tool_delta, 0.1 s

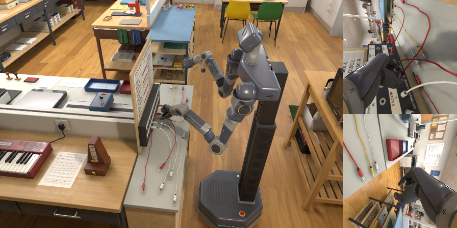R 111 1030 1957, -15 70 69, -98 0 -22, 12, tips 15 28 125, 15 66 125, 6 43 74, -10 40 66, -21 39 60. L -68 1118 1414, -69 72 4, -5 0 -100, 1, tips 12 -36 124, 16 -60 125, 7 -45 63, -10 -42 56, -22 -42 51. Base. Camera 1222, 0 61 79, 100 1 0

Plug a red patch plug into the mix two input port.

R500500500500500500499t500500500i500500500m500501500l501500499 L498500503500500500499t501493498i501507498m500500501r500500500l501501500 B500500500
